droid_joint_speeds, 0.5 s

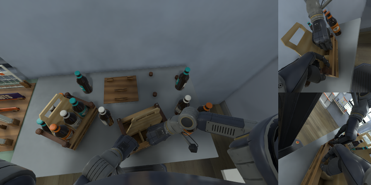R joints 79 55 -140 111 69 -42 -71, 218 -93 86, 12 5 -99, -33 95 1, 0, tips 14 37 124, 16 58 125, 6 44 74, -9 40 66, -21 39 59. L joints -22 -45 -22 122 -15 -43 -2, 181 25 109, 0 0 -100, -75 66 0, 5, tips -2 -32 124, 31 -61 125, 6 -44 72, -10 -41 64, -22 -41 58. Torso joints 748. Base. Head -6 60. Camera 96 -7 773, 50 -5 -87, -10 -99 0

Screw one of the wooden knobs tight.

[0.00, 0.00, 0.00, 0.00, 0.00, 0.00, 0.00, 0.99, 0.002, -0.001, 0.002, 0.000, 0.000, 0.000, 0.000, 0.000, 0.000, 0.000, 0.000, 0.000, 0.000, 0.000, 0.000, 0.00, 0.00, 0.00, 0.00, 0.00, 0.00, 0.00, 0.84, 0.035, 0.009, 0.000, -0.032, -0.008, 0.000, 0.000, 0.000, 0.000, 0.000, 0.000, 0.000, 0.000, 0.000, 0.000, 0.000, 0.000, 0.000, 0.000, 0.00, 0.00]
